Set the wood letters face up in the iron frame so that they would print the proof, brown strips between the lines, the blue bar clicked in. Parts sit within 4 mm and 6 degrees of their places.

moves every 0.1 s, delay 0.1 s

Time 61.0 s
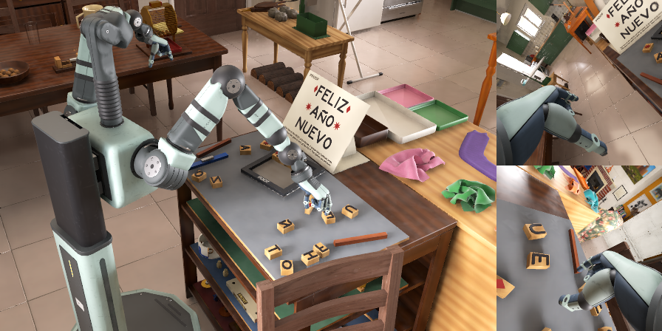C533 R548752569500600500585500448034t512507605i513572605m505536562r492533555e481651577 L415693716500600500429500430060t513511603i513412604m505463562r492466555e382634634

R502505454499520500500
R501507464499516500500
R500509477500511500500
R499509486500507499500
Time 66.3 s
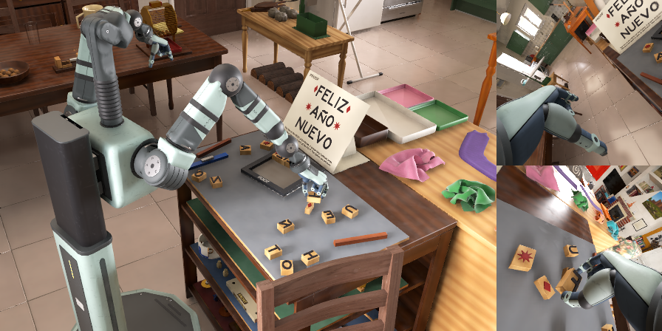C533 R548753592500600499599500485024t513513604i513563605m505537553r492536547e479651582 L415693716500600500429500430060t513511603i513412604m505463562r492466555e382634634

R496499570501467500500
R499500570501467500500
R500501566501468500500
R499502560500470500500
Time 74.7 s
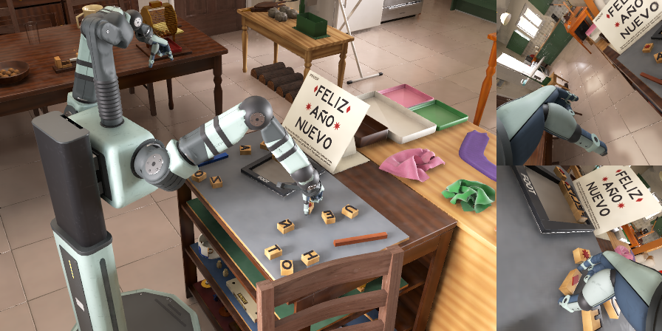C533 R546768593500600500543500590036t512506604i513573605m505536563r492534555e499665561 L415693716500600500429500430060t513511603i513412604m505463562r492466555e382634634

Rt500509500i500492500
Rt500510500i500490500
Rt500503500i500497500m500500499
Rt501507499i501493499m500500498r500500498
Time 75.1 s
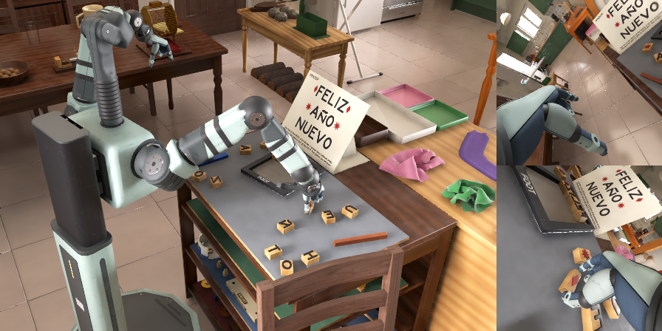C533 R546768593500600500543500590025t512513604i513566605m505536563r492534555e499665561 L415693716500600500429500430060t513511603i513412604m505463562r492466555e382634634

Rt501512498i501488498m500500497
Rm500500497r500500497
Rt501513498i501487498m500500497
Ri501486498m500500497r500500498
Rr500500498
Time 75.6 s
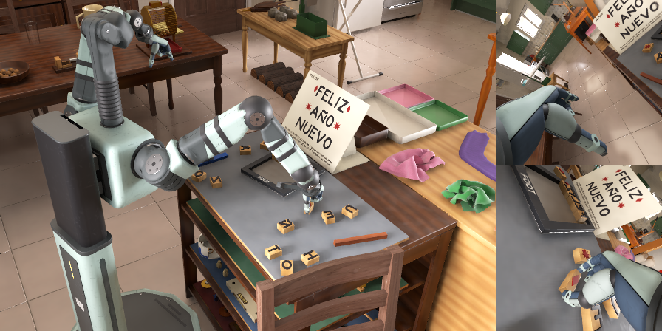C533 R546768593500600500543500590023t513515604i513564605m505537558r492534552e499665561 L415693716500600500429500430060t513511603i513412604m505463562r492466555e382634634

Ri501487498m500500497r500500498
hold
R498497500m500500498r500500498
R498488500
R499477501m500501498r500501498
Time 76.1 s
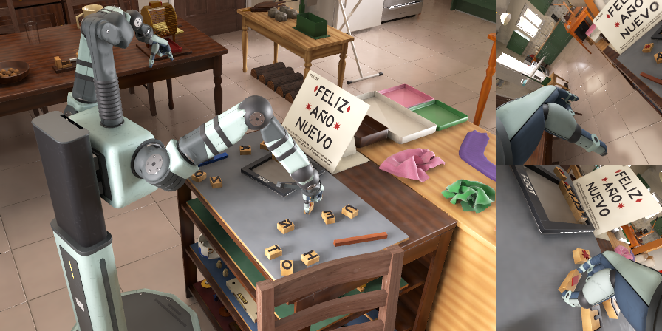C533 R546767593500600500543500590023t513514604i513564605m505537555r492534549e498664561 L415693716500600500429500430060t513511603i513412604m505463562r492466555e382634634

R500467509500502500500
R501464520500505500500
R502473538500508500500
R503486554500511500500t500513498r499501499
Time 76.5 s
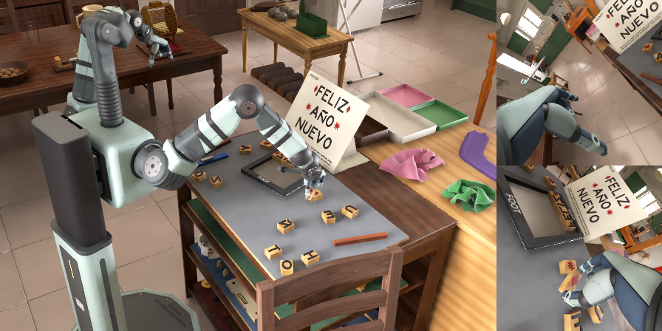C533 R547754599500600500547500588024t513514604i513564605m505538553r492535548e493657562 L415693716500600500429500430060t513511603i513412604m505463562r492466555e382634634

R503496563500513500500
R503499565500513500500
R503499563500513499500
R503500557500513499500
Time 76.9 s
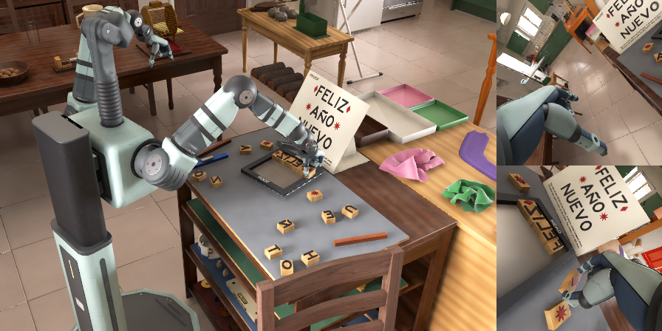C533 R549752622499600500561501580024t512514604i513564605m505538553r491536547e488658578 L415693716500600500429500430060t513511603i513412604m505463562r492466555e382634634

R503503544500510499500
R502508530500506500500
R501511515501503500500
R501512504
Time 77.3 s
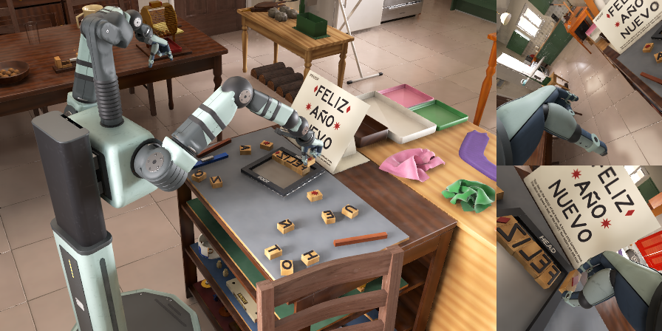C533 R550755643499600499572501570024t512514604i513564605m505538553r491536547e486664590 L415693716500600500429500430060t513511603i513412604m505463562r492466555e382634634

R500508499
R499503499
hold
hold
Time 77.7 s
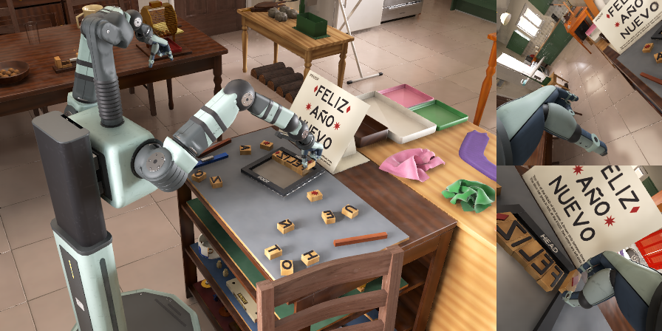C533 R551758643500600500572500569024t512514604i513564605m505538553r491536547e487667592 L415693716500600500429500430060t513511603i513412604m505463562r492466555e382633634

hold
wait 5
R499507499495500494500
R498514500491500489500
R497512501493500492500
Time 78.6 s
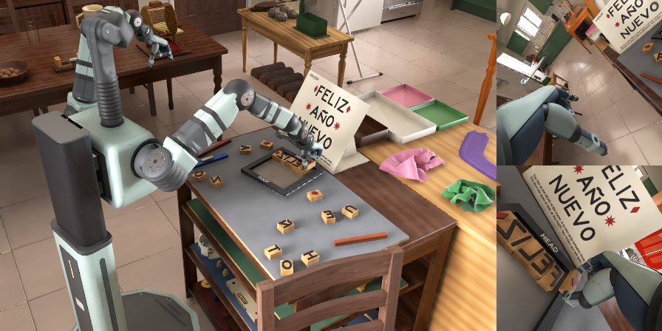C533 R551759643503600498572500569024t512514604i513564605m505538553r491536547e486667593 L415693716500600500429500430060t513511603i513412604m505463562r492466555e382633634

R498504501
R497501501
R496501501
R498502500503500502500
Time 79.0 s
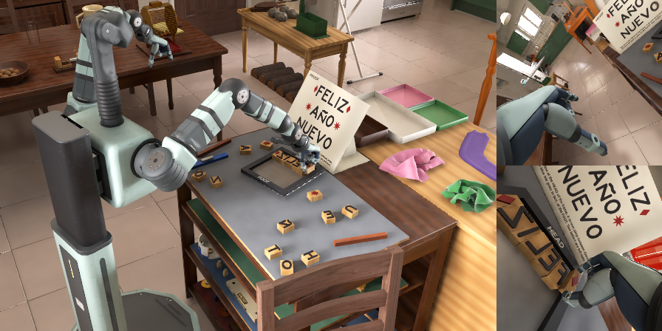C533 R550762643509599491572499569024t512514604i513564605m505538553r491536547e483669598 L415693716500600500429500430060t513511603i513412604m505463562r492466555e382633634

R500504498505500505500
R501507497507500507500
R501508497507500506500
R501505498504500504500
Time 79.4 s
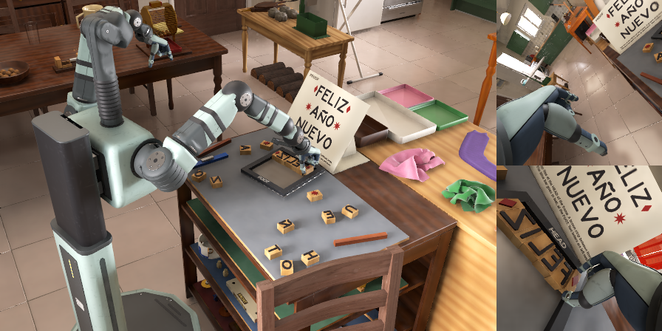C533 R550765643503600497572499569024t512514604i513564605m505538553r491536547e487670595 L415693716500600500429500430060t513511603i513412604m505463562r492466555e382633634

hold
hold
hold
R499499499t501510498i501490498
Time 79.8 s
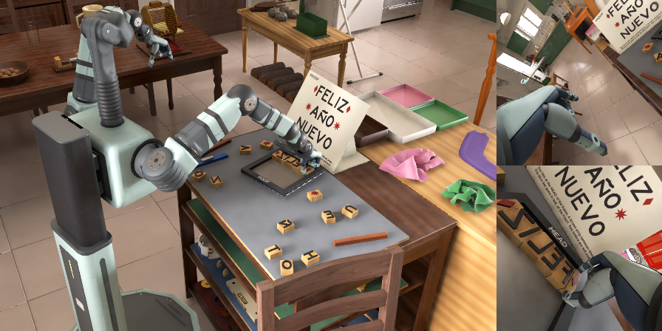C533 R550766643500600501572499569024t512514604i513564605m505538553r491536547e489672593 L415693716500600500429500430060t513511603i513412604m505463562r492466555e382633634

Rt500503500i500497500
Rt500499500i500501500
hold
Rt500499500i500501500
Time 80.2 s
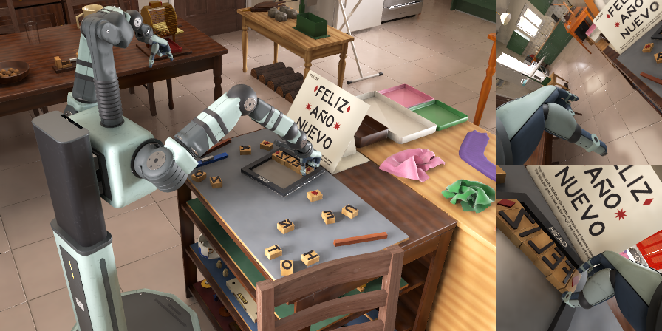C533 R550766643500600501572499569026t512513604i512566606m505538553r491536547e489672593 L415693716500600500429500430060t513511603i513412604m505463562r492466555e382633634

hold
Rt500497500i500503500
Rt500497500
Rm500500501r500499501
Rm500499505r500499504
R499498499m500500505r501498505
R500489499t501500500m500500505r501499505
R500479498t501501500m500500506r500500505
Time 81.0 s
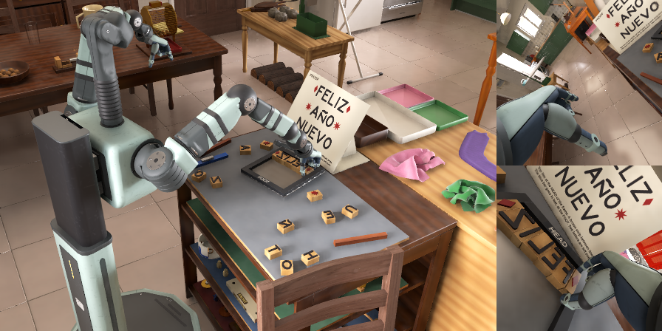C533 R550766643500600501572499569031t512510604i512569605m505537557r491534550e489671593 L415693716500600500429500430060t513511603i513412604m505463562r492466555e382634634

R500476494500503500500t501506500i501495500m500499504r500500503
R501478489500507500500t500502500i500499500r500500502
R506480480500513500500t500503500i500497500
R510483471500519500500t500499500i500499500e491486496
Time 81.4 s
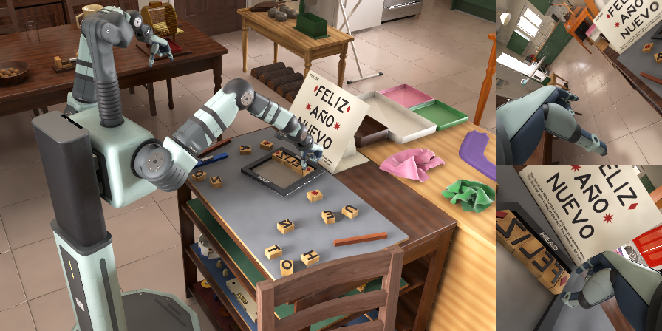C533 R550757641500600501575499566026t513513605i513566606m505536562r492534555e486665591 L415693716500600500429500430060t513511603i513412604m505463562r492466555e382633634

R514489461500527500500t500501500i500499500
R517494454500533499500i500499500
R519497447500537500500
R520497443499539500500t500501500i500498500
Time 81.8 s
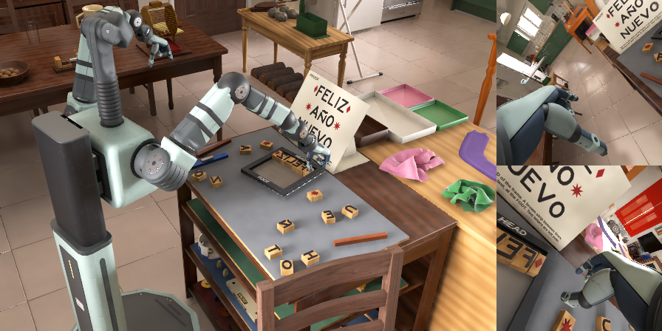C533 R556753626501600501594499534025t513513605i513565606m505536562r492534555e483660589 L415693716500600500429500430060t513511603i513412604m505463562r492466555e382634634

R520499442499540500500t500503500i500496500
R519500443499540500500t501508499i501492499m500500498r500500498
R519501444500539500500t500501500i500499500m500500501r500500501
R520501443500540500500t499500500i500501500m500500501r500500501
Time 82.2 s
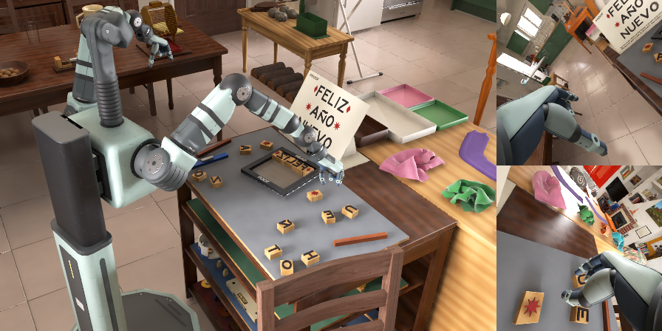C533 R565752601501600500597499477019t513516604i513561605m505536562r492534555e486661587 L415693716500600500429500430060t513511603i513412604m505463562r492466555e382634634

R520500442499540500500t499499500
R520498442499539500500t500501500i500499500
R519498444500537500500t500503500i500496500r500500499
R517501449500535500500t500501500i500499500r500500499
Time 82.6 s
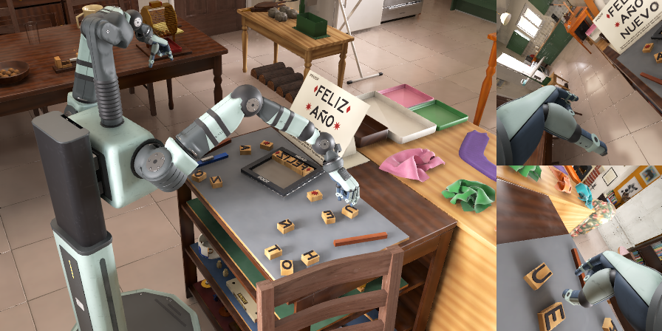C533 R573752577500600500568500427019t513517604i513561605m505536562r492534556e494669583 L415693716500600500429500430060t513511603i513412604m505463562r492466555e382634634

R515505458499529500500t500503500i500497500
R513509467499523500500t500501500i499500500r500500501
R508511478500516500500r500500501
R503511486500510500500t500499500i500501500
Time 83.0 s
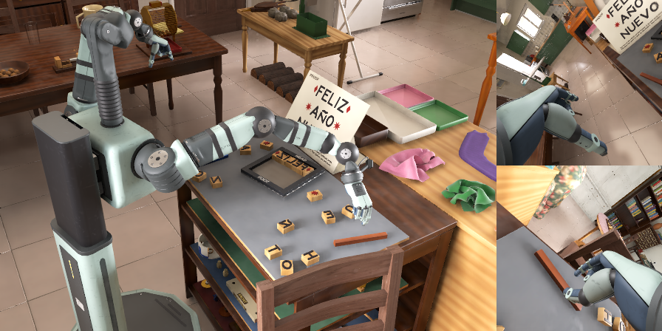C533 R580755558500600500531500405015t513520604i513559605m505536562r492534555e503684579 L415693716500600500429500430060t513511603i513412604m505463562r492466555e382634634

R500510494
R498509499
R498505501500500499500
R498503500
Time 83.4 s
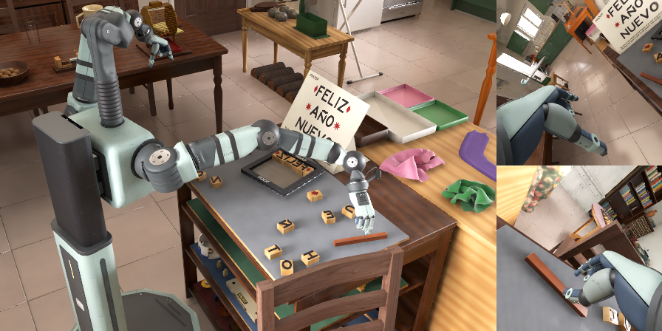C533 R581759555500600500522500402016t513519604i513560605m505536562r492534556e505692578 L415693716500600500429500430060t513511603i513412604m505463562r492466555e382633634

hold
hold
hold
hold
hold
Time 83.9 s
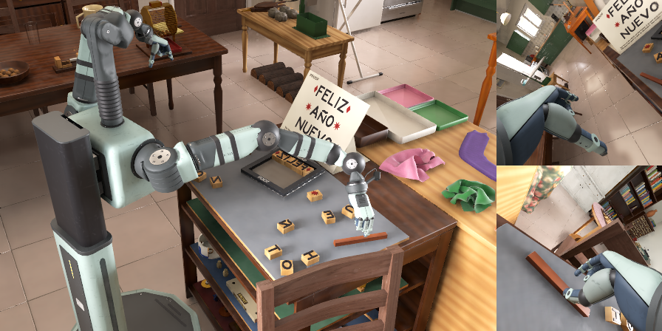C533 R581761555500600500522500402016t513519604i513560605m505536562r492534556e505692578 L415693716500600500429500430060t513511603i513412604m505463562r492466555e382634634

R498498500
R497498501
hold
hold
hold
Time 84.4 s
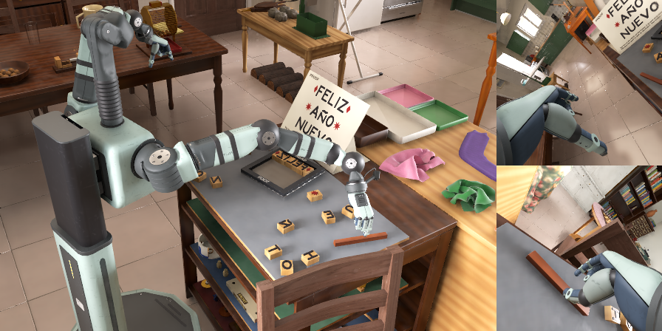C533 R581760555500600500522500402016t513519604i513560605m505536562r492534556e505692578 L415693716500600500429500430060t513511603i513412604m505463562r492466555e382634634

R498511500
R497523501
R497523501
R497515501501500500500
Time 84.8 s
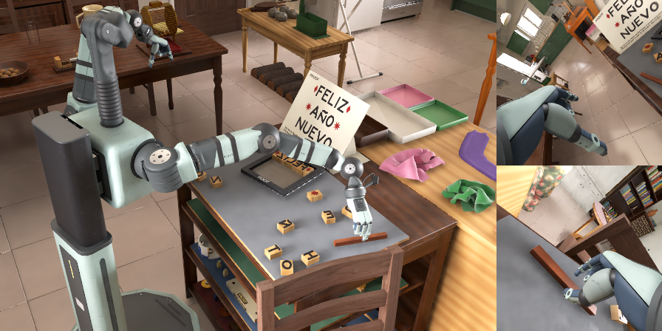C533 R580767556500600499522499402016t513519604i513560605m505536562r492534556e506695578 L415693716500600500429500430060t513511603i513412604m505463562r492466555e382634634

R498506500
R498501499
hold
R498499500t500501500i500498500
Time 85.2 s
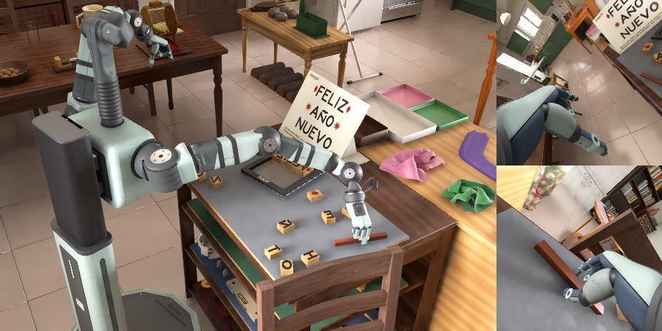C533 R580770556500600500522500402016t513519604i513560605m505536562r492534556e506697578 L415693716500600500429500430060t513511603i513412604m505463562r492466555e382634634

Rt500505500i500495500
Ri500495500
Rt500504500i500494500
Rt500504500i500494500
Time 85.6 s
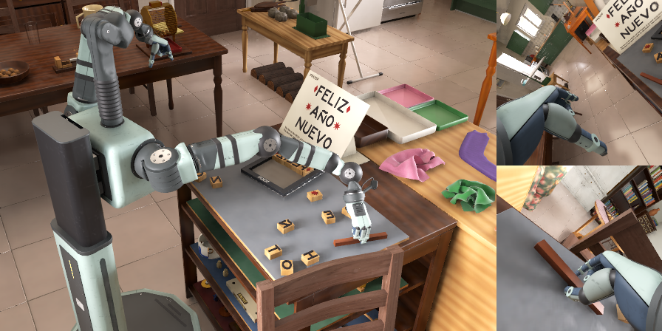C533 R580770556500600500522500402010t513523604i513555606m505536562r492534556e506697578 L415693716500600500429500430060t513511603i513412604m505463562r492466555e382634634

Ri500494500
Rt500504500i501494500
Rt500502500i500498499
Rt500504499i501494498m500500499r500500499
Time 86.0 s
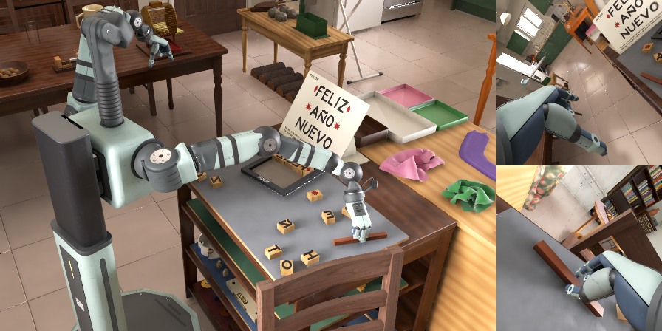C533 R580769556500600500522500402005t513525605i513551606m505536562r492534556e506697578 L415693716500600500429500430060t513511603i513412604m505463562r492466555e382634634

Rt500508498i501491497m500500498r500500498
Rt501510497i502489497m500500497r500500497
Rt501511497m500500497
Rm500500497r500500498
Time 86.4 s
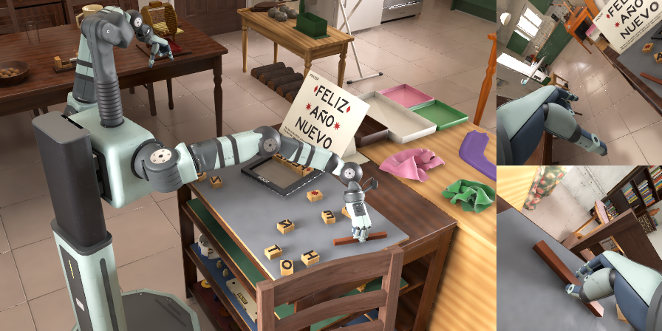C533 R580770556500600500522500402004t513526605i513549606m505536561r492534554e506697578 L415693716500600500429500430060t513511603i513412604m505463562r492466555e382634634

Ri502489496m500500497r500500498
Rr500500498
R498497500m500500497r500500498
R497488500
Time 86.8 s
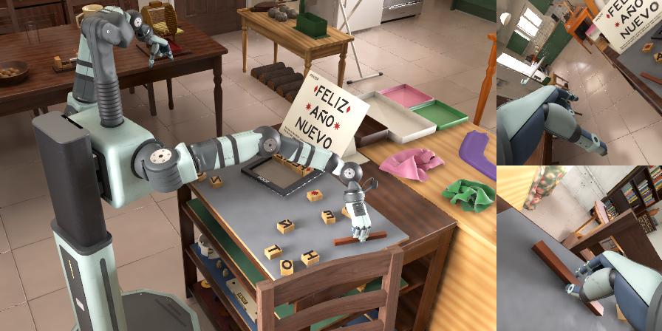C533 R580770556500600500522500402004t513526605i514549606m505536557r492534551e506697578 L415693716500600500429500430060t513511603i513412604m505463562r492466555e382634634

R496477501500499500500m500500498r500500498
R495471504500497500500
R492471507500495500500m500501498r500501498
R489472514500490500500
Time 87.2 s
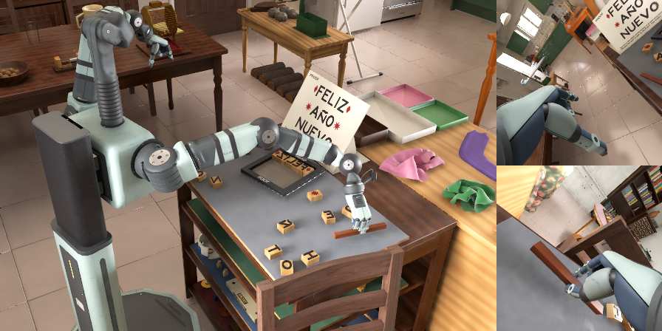C533 R579762556500600500524500403004t513526605i514549606m506536555r492534549e505690578 L415693716500600500429500430060t513511603i513412604m505463562r492466555e382634634

R485475523500484500500
R479482534499478500500
R473489543499473500500t502510497i501490497r500501499
R468495551500468500500
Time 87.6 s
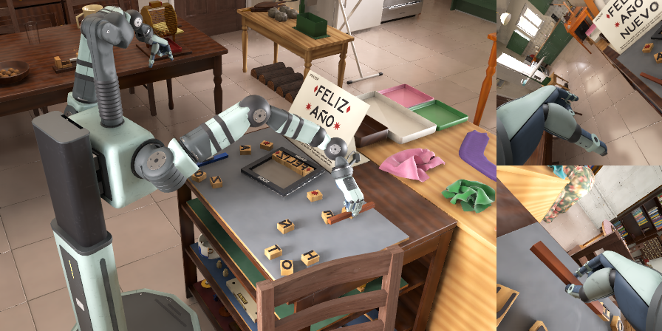C533 R572752568500600500549500413004t513526605i514549606m506538553r492535548e498674581 L415693716500600500429500430060t513511603i513412604m505463562r492466555e382634634

R466498555501465500500e471469513
R465499555500465500500e472475513
R466498554500465500500e474480511
R468499552500464500500
